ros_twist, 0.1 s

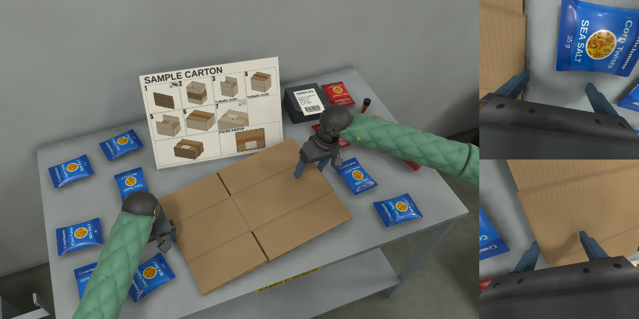R 852 -118 56, -2 25 -97, -7 97 25, 77. L 814 387 12, 0 0 -100, -8 100 0, 109. Base. Camera 244 385 1110, 55 -25 -80, -39 -92 2

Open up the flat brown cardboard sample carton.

right_twist: {linear: {x: -0.002, y: 0.004, z: 0.027}, angular: {x: 0.00, y: 0.00, z: 0.00}}
right_gripper: {position: 0.075}
left_twist: {linear: {x: 0.000, y: 0.000, z: 0.000}, angular: {x: 0.00, y: 0.00, z: 0.00}}
left_gripper: {position: 0.110}
cmd_vel: {linear: {x: 0.000, y: 0.000}, angular: {z: 0.00}}
